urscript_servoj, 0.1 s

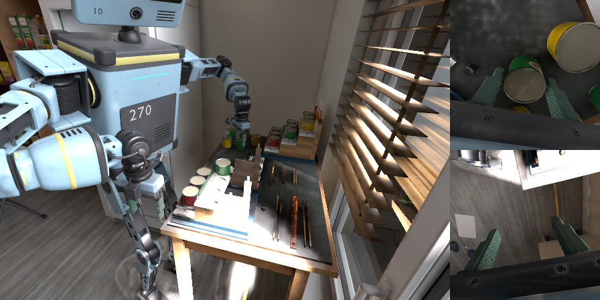R joints 83 63 -89 137 73 -85 -30, 298 -247 108, 0 1 -100, 97 25 0, 77. L joints 76 92 -96 130 69 -66 -84, 257 422 49, 0 1 -100, -80 59 1, 61. Torso joints 502. Base. Camera 720 -542 551, -44 77 -46, 86 51 2
servoj([1.4538, 1.0973, -1.5569, 2.3826, 1.2799, -1.4865, -0.5272]) # right
rq_move(77) # right
servoj([1.3305, 1.6000, -1.6810, 2.2615, 1.2054, -1.1540, -1.4673]) # left
rq_move(113) # left
set_torso([0.502])
set_base([0.000, 0.000, 0.0000])

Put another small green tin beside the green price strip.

rq_move(206) # left
set_base([0.000, 0.000, 0.0002])
